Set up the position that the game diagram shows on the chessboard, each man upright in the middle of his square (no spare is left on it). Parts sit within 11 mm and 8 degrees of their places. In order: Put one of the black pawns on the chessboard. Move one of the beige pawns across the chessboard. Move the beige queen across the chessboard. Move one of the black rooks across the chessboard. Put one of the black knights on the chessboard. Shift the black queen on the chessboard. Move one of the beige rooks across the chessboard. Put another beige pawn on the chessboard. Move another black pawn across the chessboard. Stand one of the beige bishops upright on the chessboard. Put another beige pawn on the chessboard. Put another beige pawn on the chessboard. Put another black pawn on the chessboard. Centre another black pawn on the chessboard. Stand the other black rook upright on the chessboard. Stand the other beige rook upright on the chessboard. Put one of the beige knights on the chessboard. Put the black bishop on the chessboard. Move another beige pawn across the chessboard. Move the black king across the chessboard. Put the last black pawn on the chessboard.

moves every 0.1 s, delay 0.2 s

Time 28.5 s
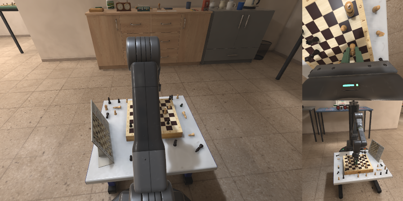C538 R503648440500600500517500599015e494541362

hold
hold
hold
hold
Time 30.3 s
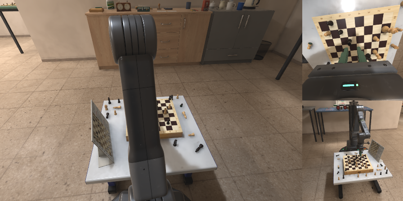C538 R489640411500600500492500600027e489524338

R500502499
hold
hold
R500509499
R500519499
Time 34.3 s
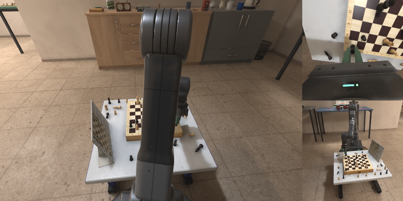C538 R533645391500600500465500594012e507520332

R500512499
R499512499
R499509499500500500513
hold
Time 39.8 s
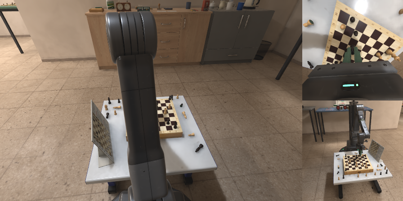C538 R489644404500600499442501582009e488523336

hold
hold
hold
R501506500
R501512500
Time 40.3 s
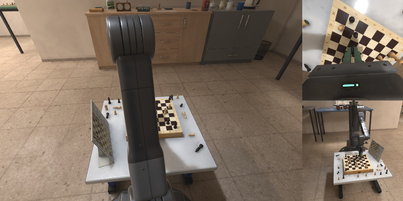C538 R489647404500600500442500582009e488524338

R500511500
R500508499501500500516
hold
hold
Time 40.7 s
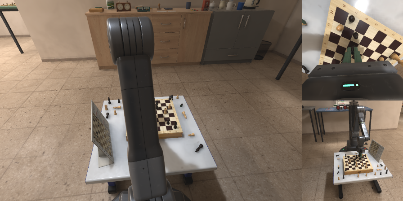C538 R489651404500600500442500582009e487525341

hold
hold
hold
hold
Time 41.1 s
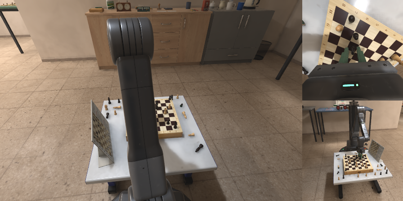C538 R490652404500600500442500582025e487525341

hold
R500490499
R501479499
R507469499
R515465498
R523473496
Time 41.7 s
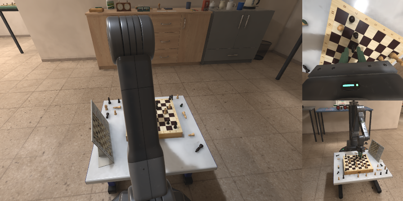C538 R490646404500600500442500582025e489522335

R527485495
R520498496
R509506498
R502506499
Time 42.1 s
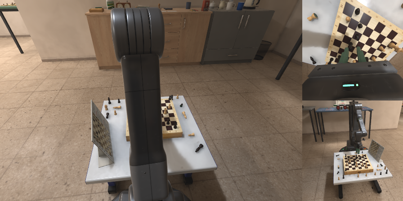C538 R500636403500600501442499582025e494519331

hold
R500500500
hold
hold
hold
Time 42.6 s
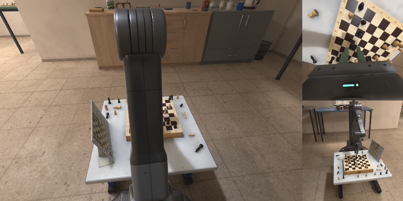C538 R501638402500600500442500582025e494520332

R500508500
R500517500
R500521500
R500519500
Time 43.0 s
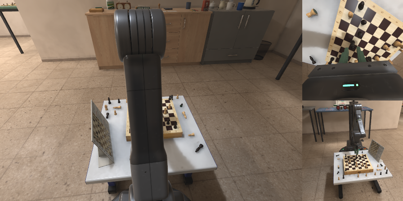C538 R501642403500600500442500582025e494521334

R500514499
R500509499
hold
hold
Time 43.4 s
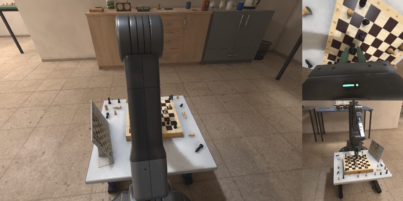C538 R501649402500600500442500582025e493523338

R500499500500500501484
hold
R500500499500500500500
R500499499
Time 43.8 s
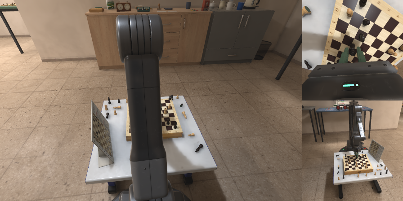C538 R501649403499600500442500582019e493524339

hold
hold
R506492503
R511485505
R513487506
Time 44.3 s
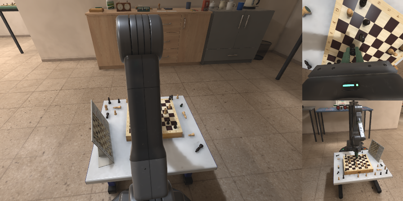C538 R501649403500600500442500582016e494523338

R512493506
R507497504
hold
R500499499
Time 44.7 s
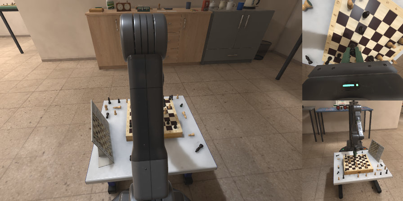C538 R506644405500600500442500582016e496523338

hold
R500500500
R500506500
R500511499
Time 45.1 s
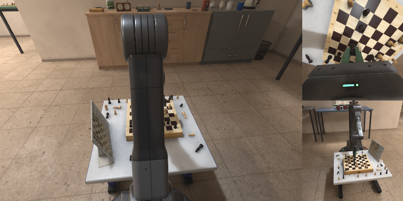C538 R506644406500600500442500582016e496523338

R500511499
R500508499500500500512
R500504499
hold
